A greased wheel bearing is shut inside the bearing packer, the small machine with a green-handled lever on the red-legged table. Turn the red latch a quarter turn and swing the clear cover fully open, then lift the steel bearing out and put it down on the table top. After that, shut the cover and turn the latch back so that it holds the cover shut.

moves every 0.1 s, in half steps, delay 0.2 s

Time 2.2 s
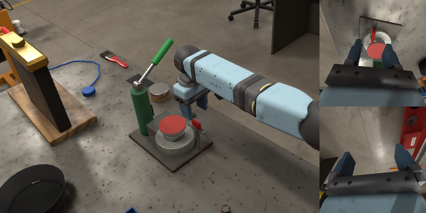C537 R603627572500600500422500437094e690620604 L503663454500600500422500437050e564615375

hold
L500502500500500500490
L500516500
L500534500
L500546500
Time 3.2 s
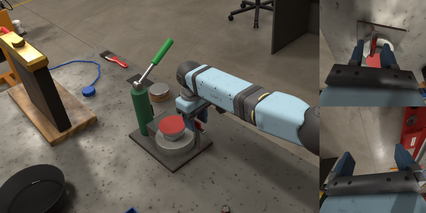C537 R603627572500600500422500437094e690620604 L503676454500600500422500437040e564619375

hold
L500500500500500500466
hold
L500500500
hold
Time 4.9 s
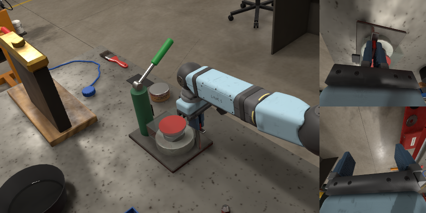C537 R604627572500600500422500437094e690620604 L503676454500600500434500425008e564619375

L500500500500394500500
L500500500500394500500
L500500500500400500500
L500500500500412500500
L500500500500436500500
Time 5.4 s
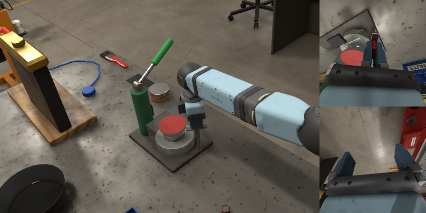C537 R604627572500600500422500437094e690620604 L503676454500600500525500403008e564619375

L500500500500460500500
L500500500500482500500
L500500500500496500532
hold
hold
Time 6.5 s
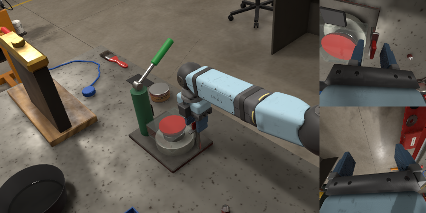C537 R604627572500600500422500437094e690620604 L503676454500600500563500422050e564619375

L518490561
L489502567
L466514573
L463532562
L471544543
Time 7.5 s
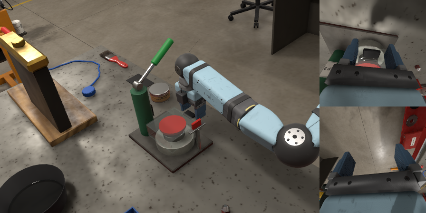C537 R604627572500600500422500437094e690620604 L501684478500600500563500422062e559650397

L500500500500500500474
hold
hold
hold
L500500500
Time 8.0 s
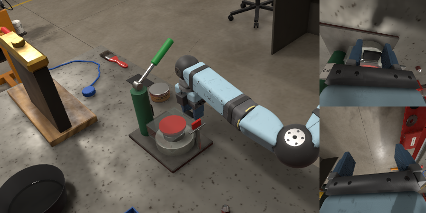C537 R604627572500600500422500437094e690620604 L501684478500600500563500422040e559650397

L500500500500500500495
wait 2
L495486497
L491468492
L483448486
L473434478
L460428468
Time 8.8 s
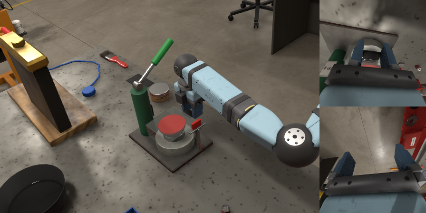C537 R603627572500600500422500437094e690620604 L500678477501600500563500422040e558648397

L453430462499500502506
L444438457
L438446451499500502504
L434458446
L432468445
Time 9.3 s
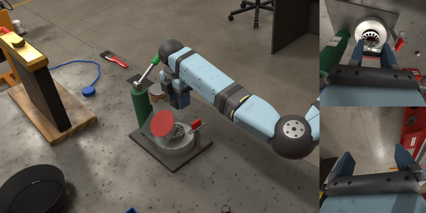C537 R604627572500600500422500437094e690620604 L487660466501600501563500422040e555641398

L430482444
L434492446499500502506
L440502452499500502504
L446508458
L457512466
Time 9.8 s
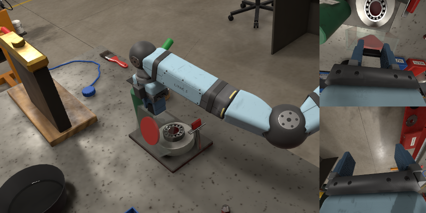C537 R604627572500600500422500437094e690620604 L469656452501600501563500422040e552637404

L466512474
L476510482
L485506489498500503522
L491504495
L497502498
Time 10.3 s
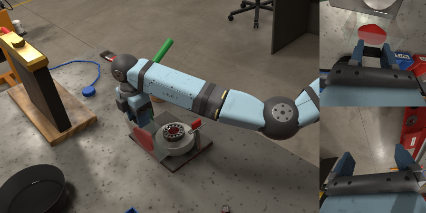C537 R604627572500600500422500437094e690620604 L461659446501600501563500422040e550636408

hold
hold
hold
L514486512500500500532
L531474527
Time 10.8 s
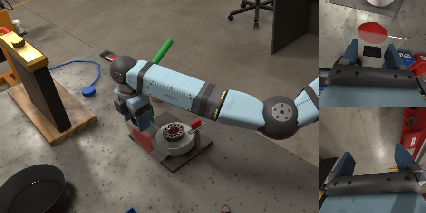C537 R604627572500600500422500437094e690620604 L460659445500600500563500422062e550636408

L552476541e509500473
L565488551e511504469
L564508553
L557528546
L545554537
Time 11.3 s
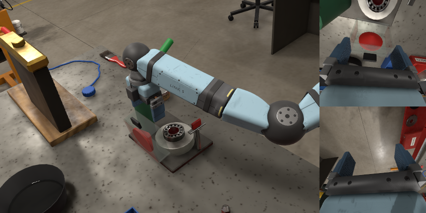C537 R604627572500600500422500437094e690620604 L474655456499600500563501422094e553637401

L536574530
L525578521
L514568512
L508550507
L504534505
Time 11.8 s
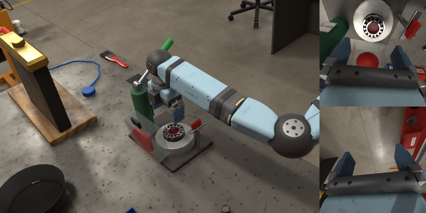C537 R604627572500600500422500437094e690620604 L483671463499600500563500422094e556644397

L502516501
L500504500
hold
hold
L500518500
L501538498
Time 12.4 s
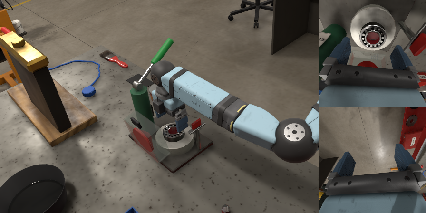C537 R604627572500600500422500437094e690620604 L484677464500600500563500422094e557645397

L501550498
L500550500
L502538501
L500524500
L501512498
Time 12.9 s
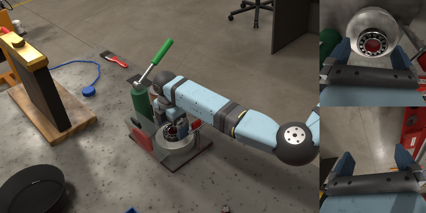C537 R603627572500600500422500437094e690620604 L484689464500600500563500422094e558649397

hold
L500500500
L500500500500500500466
L500500500
hold
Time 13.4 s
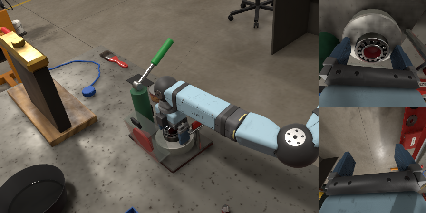C537 R604627572500600500422500437094e690620604 L484691464500600500563500422094e559649397

hold
hold
hold
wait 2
L501482503e497488498
L504464505
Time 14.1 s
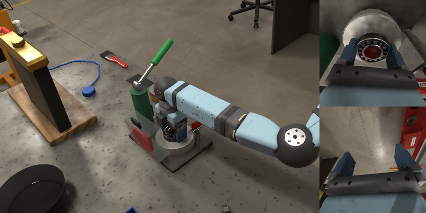C537 R604627572500600500422500437094e690620604 L484691464500600500563500422068e559649397

L515456511
L526460519
L525474521
L519488515
L511496509
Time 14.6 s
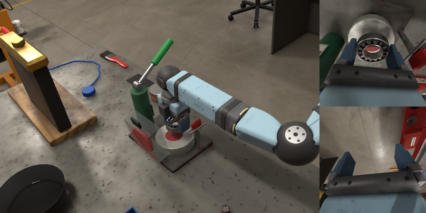C537 R604627572500600500422500437094e690620604 L488682467499600500563500422068e558646396

hold
hold
hold
L518498517
L539500533
L558500547
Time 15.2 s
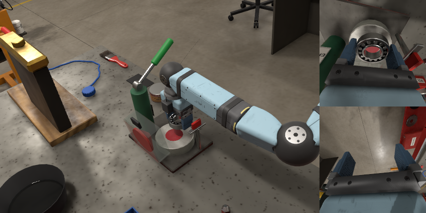C537 R603627572500600500422500437094e690620604 L491682470500600500563500422068e558647396

L569502557
L569514557
L560530548
L543548534
L527558522
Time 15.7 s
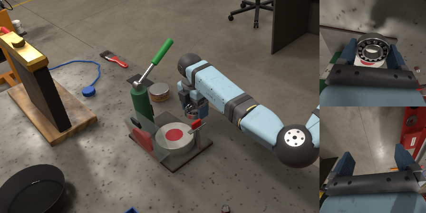C537 R603627572500600500422500437094e690620604 L508686484499600500563500422068e559653399

L515560511
L505552503
L500536500e502508501
L500524500e500502500
L500512500
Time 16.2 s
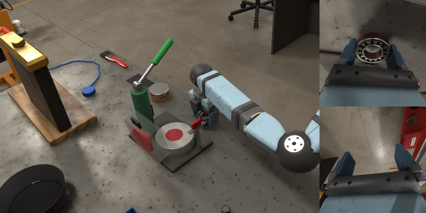C537 R603627572500600500422500437094e690620604 L512700487500600500563500422068e562659400

L502508501500500500522
hold
hold
hold
hold
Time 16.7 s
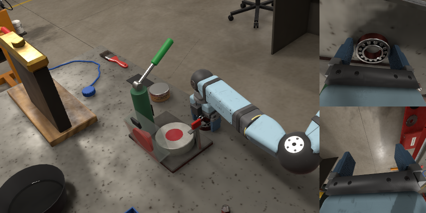C537 R604627572500600500422500437094e690620604 L512703487500600500563500422090e562659400

hold
L498474496
L494444494
L481422485
L467412472500500500472
L449416460
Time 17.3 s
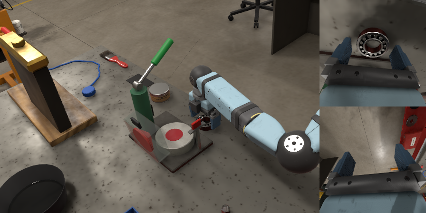C537 R604627572500600500422500437094e690620604 L510693485500600500563500422090e560655399

L440426452
L436432447
L433434444
L432434445
L432434445
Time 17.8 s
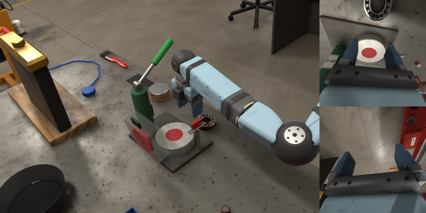C537 R604627572500600500422500437094e690620604 L493672472500600500563500422062e557645397

L434434446
L434438446
L430454444
L429474443
L434502446
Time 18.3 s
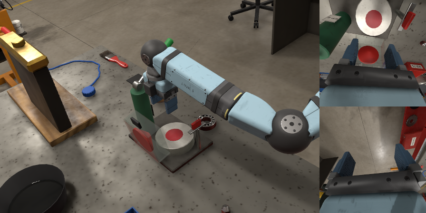C537 R604627572500600500422500437094e690620604 L476656458500600501563500422062e553638402

L443522454
L459528467
L474522481
L487512490
hold
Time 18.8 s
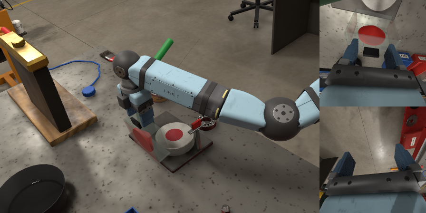C537 R603627572500600500422500437094e690620604 L462658446500600501563500422062e550636407

hold
L500502500500500500474
hold
hold
hold
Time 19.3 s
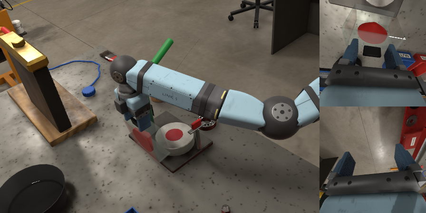C537 R603627572500600500422500437094e690620604 L460659445500600500563500422046e550636408

hold
hold
L510494510500500500495
L525488521
L542484535e507500476
L556484548
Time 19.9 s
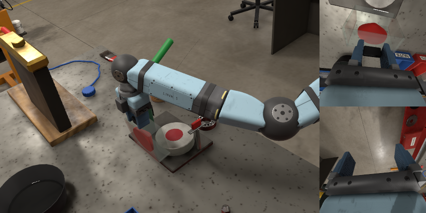C537 R603627572500600500422500437094e690620604 L464657448499600500563500422040e551636406

L567492556
L570502558
L570514558
L570526558
L567540556
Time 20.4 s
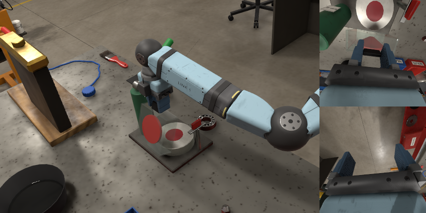C537 R603627572500600500422500437094e690620604 L480657461499600499563500422040e554639399

L563550552
L555558545
L545562537501500498506
L534560529
L528560523501500498504e507518499
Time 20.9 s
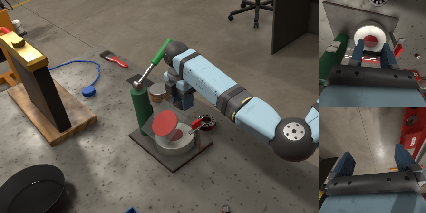C537 R603627572500600500422500437094e690620604 L497673475499600499563500422040e557646397

L520552518501500498506e505512499
L514542512501500498504e504512500
L508528507e503512502
L504518505501500498522
hold
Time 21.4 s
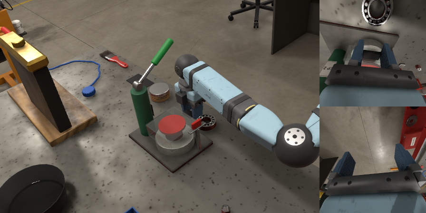C537 R603627572500600500422500437094e690620604 L501684478499600500563500422040e559650397

hold
L502506501
hold
hold
hold
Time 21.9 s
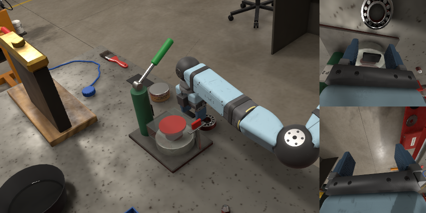C537 R604627572500600500422500437094e690620604 L502685478500600500563500422062e559650397

hold
L501480498
L506458494
L514450483
L524454470500500500478
L531468453
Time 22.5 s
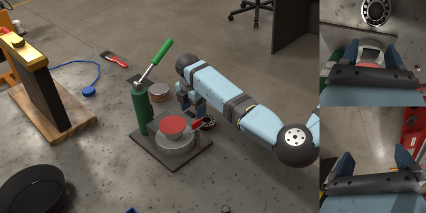C537 R603627572500600500422500437094e690620604 L503678477500600500563500422062e559647394

L535482442
L524494438
L504502440
L483510449
L469514457
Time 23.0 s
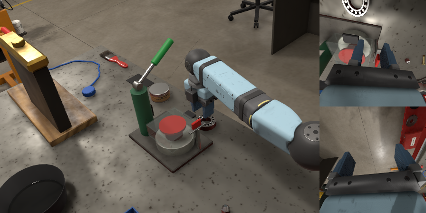C537 R604627572500600500422500437094e690620604 L509673461499600500563500422040e563627377

L469512469
L477508480
L487504490
hold
L500500500
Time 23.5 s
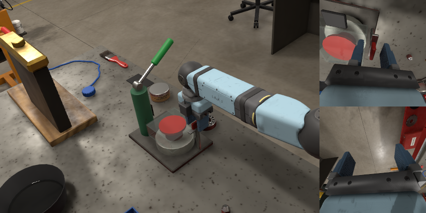C537 R603627572500600500422500437094e690620604 L503676454500600500563500422040e564621375

L501500498500500500467
hold
L500500500
hold
hold
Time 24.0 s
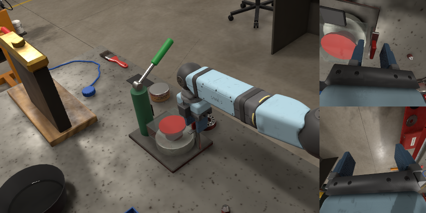C537 R604627572500600500422500437094e690620604 L503676454500600500563500422019e564620375

L500500500500500500497
hold
L500500500500500500504
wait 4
L500500500500534500500
L500500500500568500500
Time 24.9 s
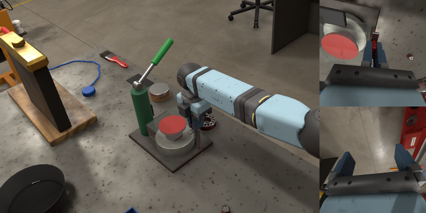C537 R604627572500600500422500437094e690620604 L503676454500600500560500420008e564620375

L500500500500588500500
L500500500500602500500
L500500500500606500500
L500500500500606500500
L500500500500600500500
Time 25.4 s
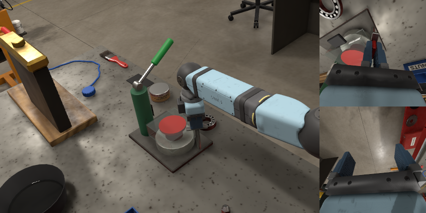C537 R604627572500600500422500437094e690620604 L503676454500600500473500404008e564620375

L500500500500590500500
L500500500500564500500
L500500500500538500500
L500500500500518500500
L500500500500506500532
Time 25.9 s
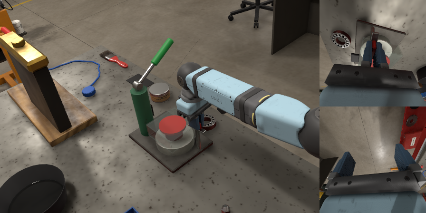C537 R604627572500600500422500437094e690620604 L503676454500600500422500437008e564620375

hold
hold
hold
hold
hold
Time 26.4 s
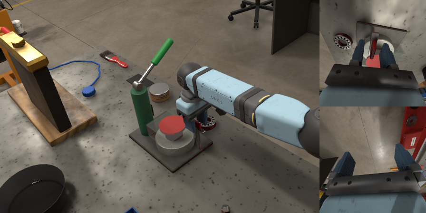C537 R604627572500600500422500437094e690620604 L503676454500600500422500438040e564620375

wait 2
L501476498500500500540
L504448498500500500540
L518426496500500500540
L533416494500500500540e518366489
L543422490500500500527
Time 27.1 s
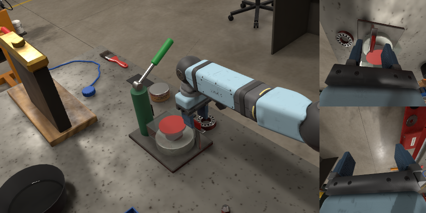C537 R603627572500600500422500437094e690620604 L504666454500600500422500438067e564608374

L545438489
L536460489
L523476492
L511490497
hold
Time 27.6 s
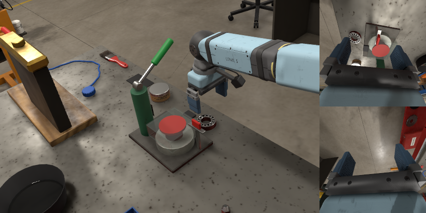C537 R604627572500600500422500437094e690620604 L514651451499600500422500438094e571585371

hold
hold
L500500500
hold
hold
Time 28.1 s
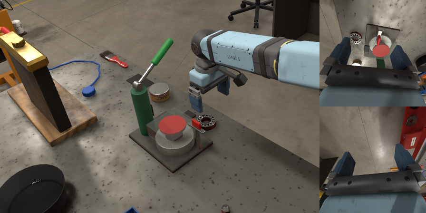C537 R604627572500600500422500437094e690620604 L515651451500600500422500438094e572585371

hold
hold
hold
hold
hold
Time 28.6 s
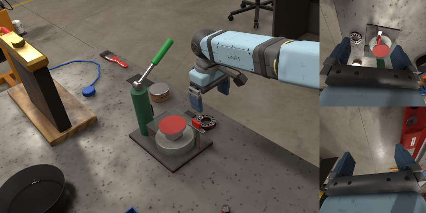C537 R604627572500600500422500437094e690620604 L515651451500600500422500438094e572585371

done
